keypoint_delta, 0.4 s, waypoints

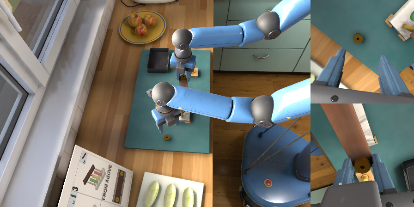R 20 925 697, 0 100 0, -96 0 29, 35. L -53 932 472, 0 100 0, 90 0 43, 56. Camera 1066, -9 85 52, 99 11 0

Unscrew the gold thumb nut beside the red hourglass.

R499499500469501466532501534 L500500500
